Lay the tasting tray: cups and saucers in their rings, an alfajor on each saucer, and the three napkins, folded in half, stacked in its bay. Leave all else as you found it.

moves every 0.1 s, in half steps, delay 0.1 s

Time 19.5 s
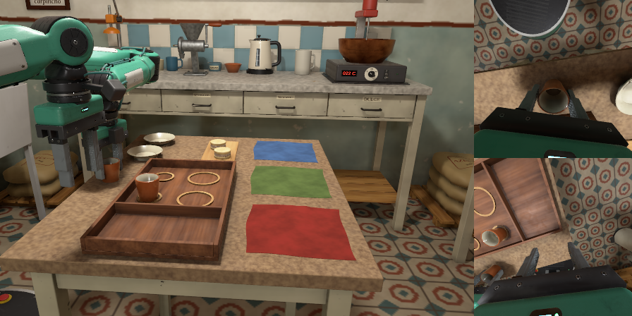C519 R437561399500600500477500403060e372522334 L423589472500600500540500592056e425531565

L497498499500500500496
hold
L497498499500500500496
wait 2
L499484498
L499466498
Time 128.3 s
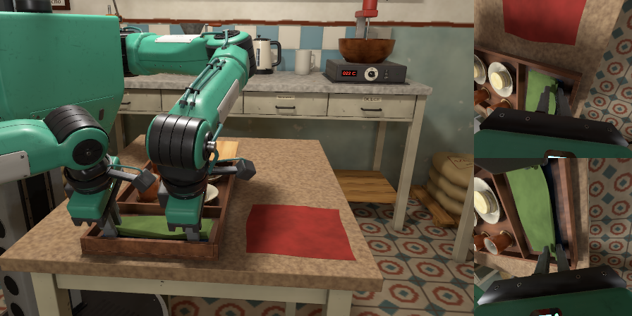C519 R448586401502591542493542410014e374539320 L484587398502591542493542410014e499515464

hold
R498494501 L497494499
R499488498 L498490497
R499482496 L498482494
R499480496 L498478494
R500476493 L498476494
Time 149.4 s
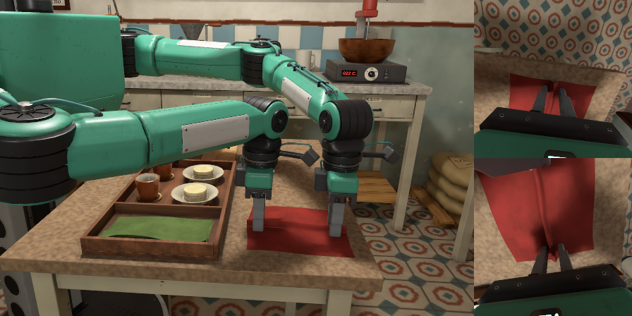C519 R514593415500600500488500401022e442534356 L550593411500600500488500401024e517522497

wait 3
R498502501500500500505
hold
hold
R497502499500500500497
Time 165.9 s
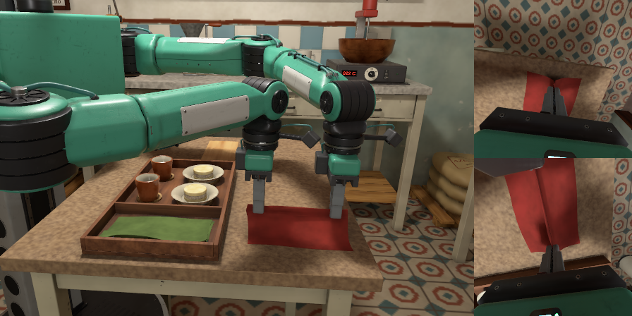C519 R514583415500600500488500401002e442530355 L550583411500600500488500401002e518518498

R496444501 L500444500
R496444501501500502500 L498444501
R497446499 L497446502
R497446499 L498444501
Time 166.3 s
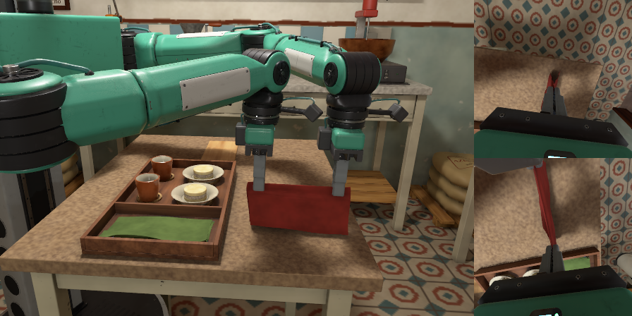C519 R513571415500600501488501401002e443524355 L550571411500600500488500401002e517512499

R493444500 L497444502e494472495
R475450503 L478450503
R455458505 L457460508
R437474507 L438476509500498500500
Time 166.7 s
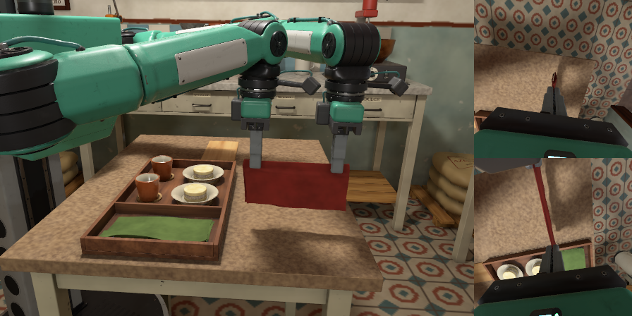C519 R510560415500600501488500401002e442519354 L547561412500600500488500401002e517506500

R425490508498498501500 L426492509
R421500508 L422500510e505492521
R419502510 L419500510e503490515
R418500508 L416498509e501492512
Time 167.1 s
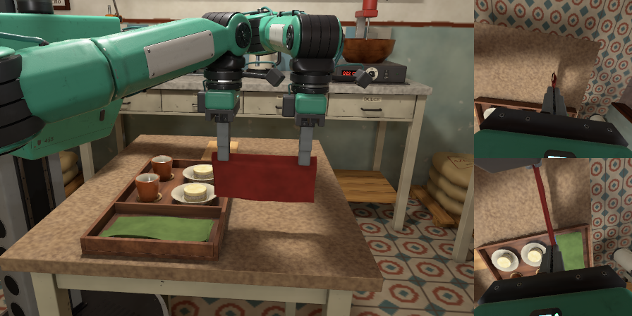C519 R495558417500600500489500401002e436518348 L531559414500600500489500401002e518503505

R419500505501498502500 L415498507500498500500
R417500503 L415498507
R417502506 L418500508
R416500509e471498476 L416502509e499494496
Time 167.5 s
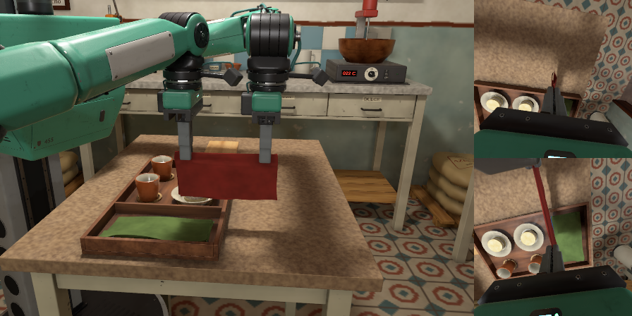C519 R477558418500600500490500401002e429519341 L514558415500600500490500401002e518501508

R416498509 L416504509e497492492
R417498506499498503500 L415502507500498500500
R420502507 L417504506
R430506507 L430506507
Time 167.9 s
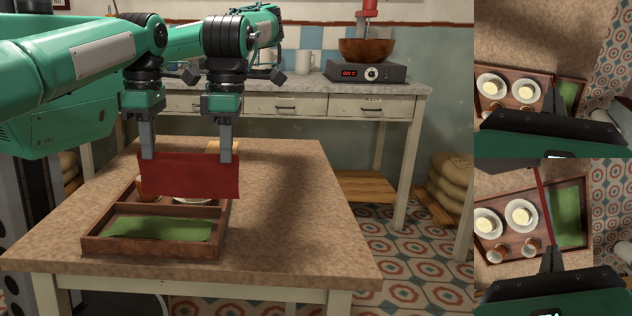C519 R459559419500600500491500400002e423519337 L496559417500600500491500400002e518499507

R441514506 L441514506
R466522504 L463520503
R486526505 L482526502e500510493
R497522502 L495524503
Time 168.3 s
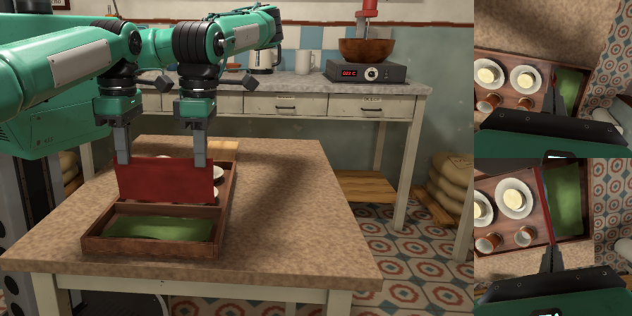C519 R449562420499600500491500400002e420521334 L486562417500600500491500400002e517500505

R499516503 L498516504
R499508503 L498508501
L498502501
hold
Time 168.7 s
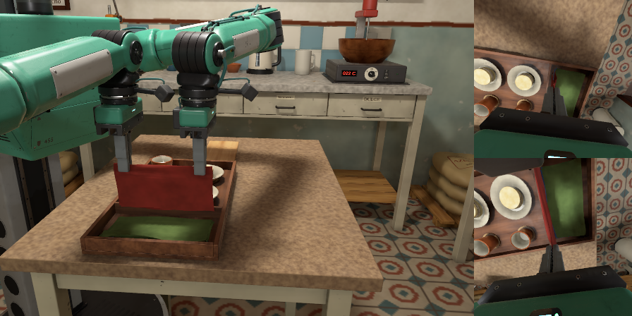C519 R449566420499600500491500400002e420523334 L485566418500600500491500400002e518501504

hold
hold
hold
R499500503 L499500503
Re498494497
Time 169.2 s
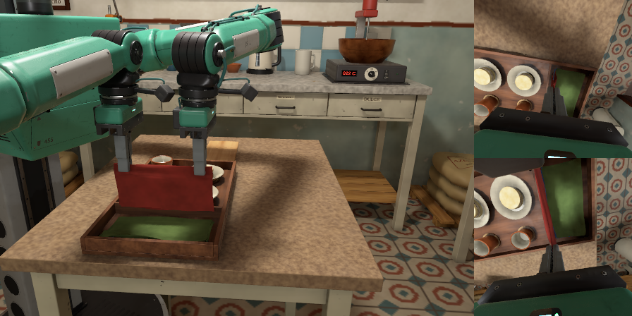C519 R449566420499600500491500400002e420523334 L485566418500600500491500400002e518502504

hold
L499498503
hold
hold
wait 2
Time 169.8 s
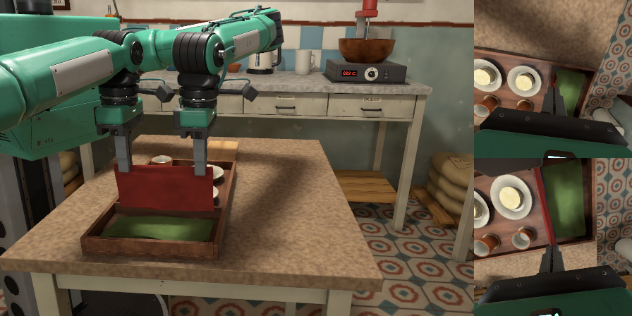C519 R449566421499600500491500400002e420522334 L486566418500600500491500400002e518502505

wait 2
R498500501503500498500 L498500501504500499500
R498502501508500497500 L497502499507500500500
R499504498513500498500 L496506498512500499500
R499506496516500499500 L498508497516500499500
R499510496519500499500 L499510496520500498500
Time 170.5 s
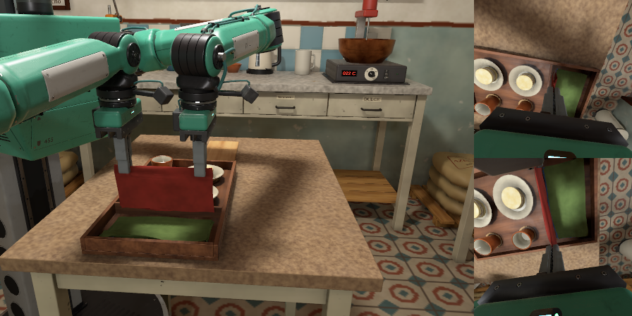C519 R449566420500600506491506401002e416524332 L485567418500600505491505401002e517502501

R499510496523500499500 L498510494522500497500
R498510494523500499500 L498510494522498497500
R497510492520500498500 L498510494520500498500
R498510489518500498500 L499510491519500499500
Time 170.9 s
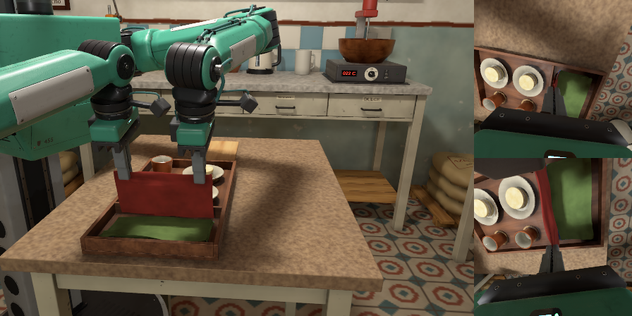C519 R449569419501598521491521403002e405530327 L485569416501598521492521403002e513502492

R497512485516500499500 L498510487516500499500
R498512482516500499500 L499510481516500499500e477504453
R498512482514500500500 L499512481513500498500
R498512482512500499500 L498512482511500498500
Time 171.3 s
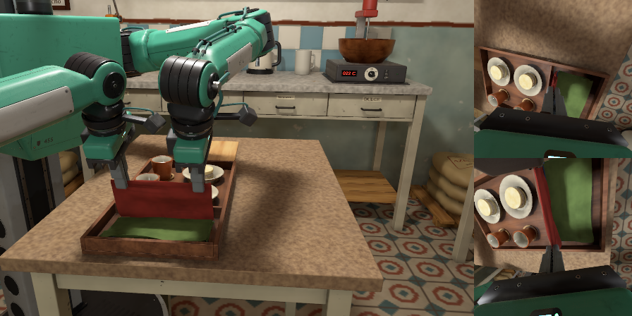C519 R449572415502594534492534406002e394535323 L485572413502594534492534406002e509503482

R497510485 L499514484506500498500
R496510483504500499500 L499512484504500499500
R498512482504500499500 L499512484504500499500
R498514482504500499500 L498512482
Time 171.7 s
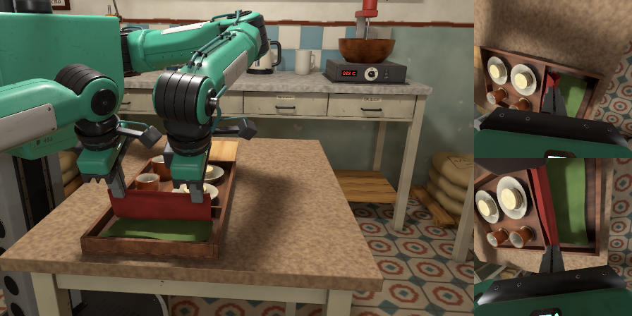C519 R448574411502592540492540409002e385537322 L485575408503592540492540409002e505506475

R499514484 L497514485502500499500
R498516487 L498516487
R498516487500500500500 L498516487
R498516487 L498516487500500500500
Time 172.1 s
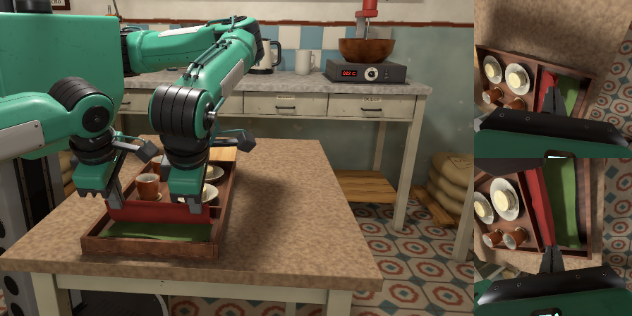C519 R448578407502591542492542410002e380538321 L485578404503591542492542410002e503509470

R498516487 L498516487
R498516487 L498516487
R498516487 L498516489
R499514491 L499514491
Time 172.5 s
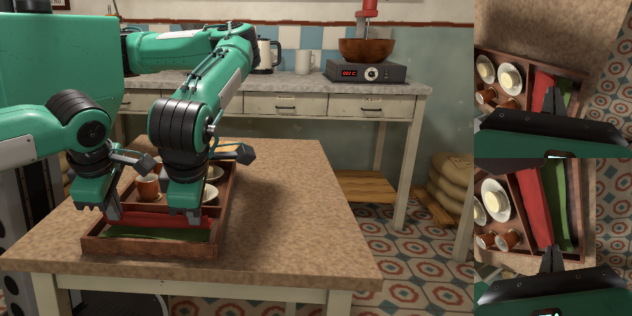C519 R448582404502591542492542410002e376539321 L484582401503591542492542410002e500512467

R498510494 L499512491
R498508494 L498510494
R499506496 L498506497
Le494500492
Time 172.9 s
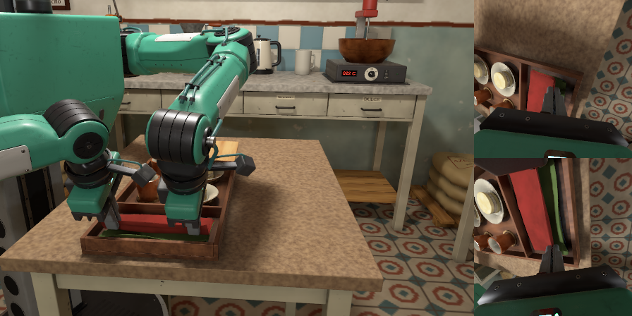C519 R448585401502591542492542410002e374540321 L484585399503591542492542410002e499514465

L498500501
hold
hold
hold
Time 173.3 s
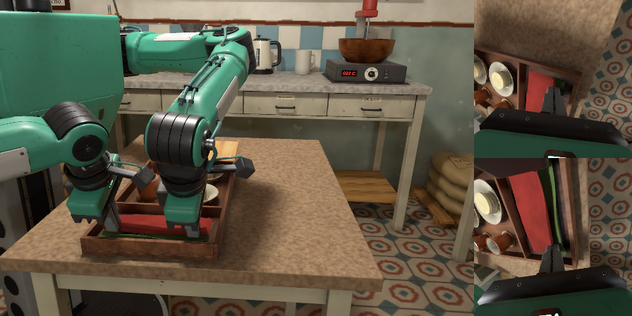C519 R448585401502591542492542410002e374539321 L484586398503591542492542410002e498514464

R498498501500500500512 L499498503500500500514
L499498503500500500512
hold
hold
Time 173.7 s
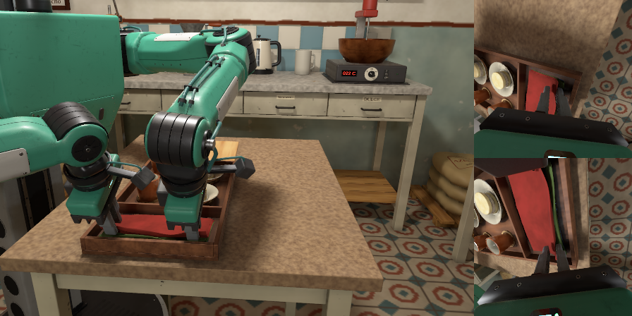C519 R448585401502591542492542410014e374539321 L484586398503591542492542410014e498514464

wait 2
R499494503 L498494501
R500490500 L499488498
R499484496 L499482496
R499480491 L498478494
R498476489 L497476492
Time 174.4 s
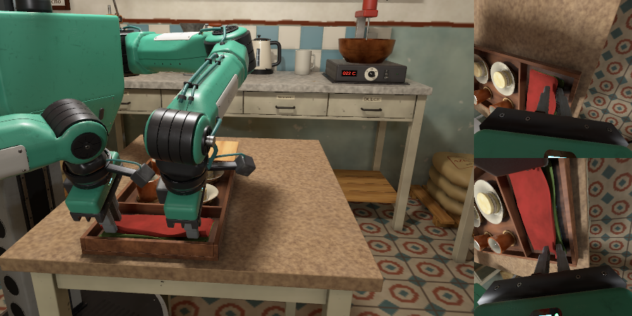C519 R448584400502591542492542410014e373539320 L484584397503591542492542410014e498513464

R499472491 L498474489
R500472490 L499472491
R500474490500500500505 L499470496498500501512
R497476492497500499500 L505466507493500500500e509476516
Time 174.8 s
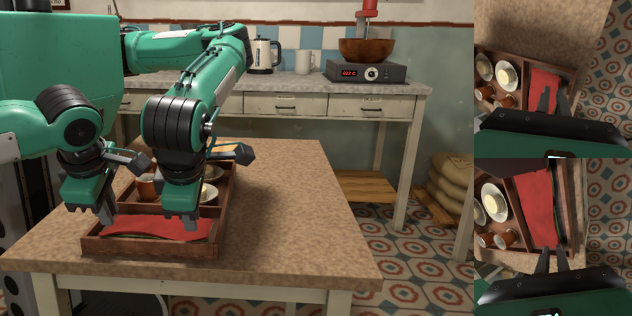C519 R448578397502591542492542410014e372536320 L484579395503591542492542410014e496511462

R495480493493500500508e501488497 L511460519483500500518e527466540
R494478492491500501500 L515450529477498501500
R493476490488500501508 L517442535474498501518
R493474490488498501500 L517444542471498500500
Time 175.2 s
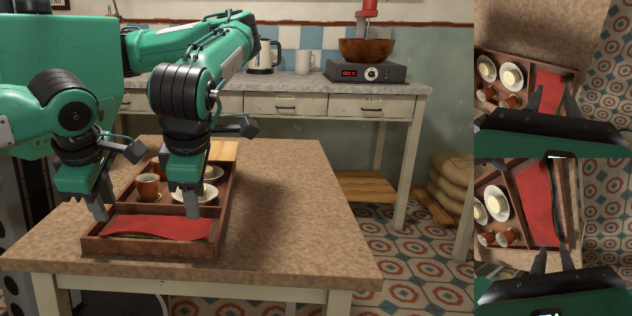C519 R447574395502592539492539408027e372534319 L486570398502595532492532406042e502504471

R492472488488498501508 L518446551471498500507
R494472487487500499500 L515458567480500502500e541476595
R495472486486500500509 L513470583489500502507e533480594
R494472485487500502500 L512480591496500501500e529488592
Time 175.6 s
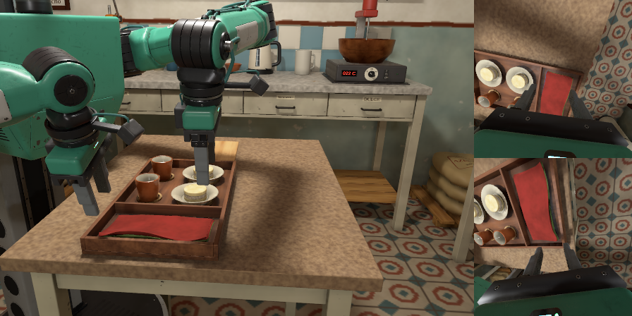C519 R446568392502595530492530405043e372530319 L490560408502599513493513401067e512497491

R494474485487500502508 L516484594496500501507e526494594
R493472483486498500500 L517486595e521496597
R491474484487498499512 L515490596497500502507e515502596
R491474480488500501500 L514488595497500502500e510502600
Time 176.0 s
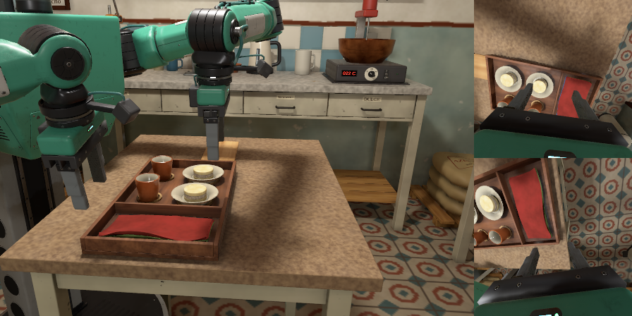C519 R445563388501598520493520402060e374527319 L493556428502600509493509401081e518495512

R490474478488500501512 L514484595496500501506e504502601
R487476477488500501500 L513486593496500501500e500506599
R487476477488500501511 L512488591496500501507e496508600
R486476476489500502500 L510488592e489508600
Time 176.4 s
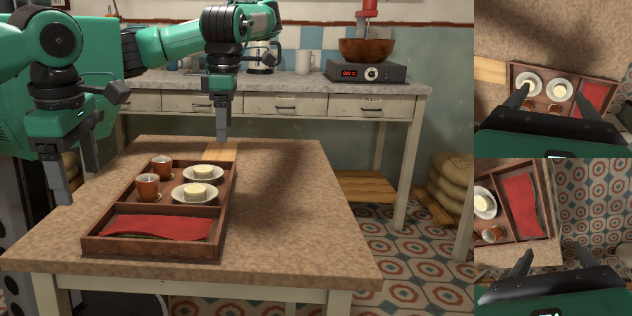C519 R442557383501599512493512401083e372523318 L496554448501600505493505400094e519495535

R485478474489500502509 L511488590498500501505e483510599
R487480475491500501500 L510490578496500501500e481512588
R491482480491500501504 L508492565e481512574
R491486484493500500500 L507494553498500501500e483510556
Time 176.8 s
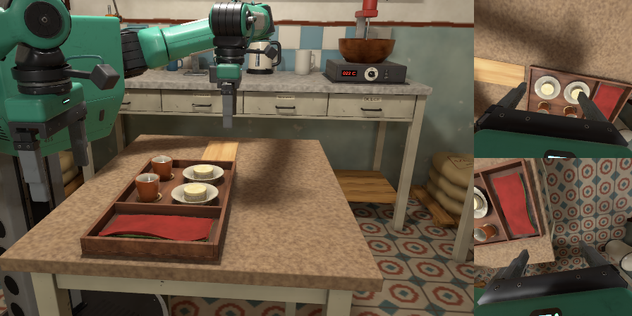C519 R440553377500600505493505400103e369520318 L499551467501600501493501400106e516497557

R494488487494500499500 L506496540498500501504
R496490491 L502496528
R497494495498500501500 L499498520
R497496499498500501500 L500498510
